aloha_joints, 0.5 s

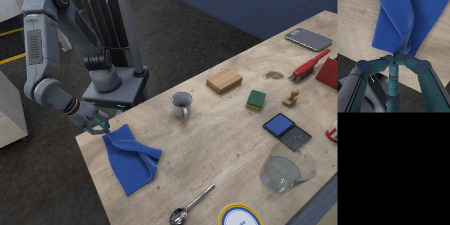R joints -13 20 109 7 70 40, 436 189 73, -19 35 -92, 43 -81 -40, 3, tips 0 -8 147, 8 5 148, -8 5 148. Torso joints 455. Camera 810 558 662, -62 -17 -76, -19 98 -6
[-0.232, 0.354, 1.910, 0.128, 1.222, 0.702, 0.02, 0.000, -0.008, 0.147, 0.008, 0.005, 0.148, -0.008, 0.005, 0.148, 0.455]

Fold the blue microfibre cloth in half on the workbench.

[-0.252, 0.349, 1.931, 0.220, 1.317, 0.566, 0.08, 0.000, 0.009, 0.137, -0.013, -0.008, 0.132, 0.013, -0.008, 0.132, 0.455]
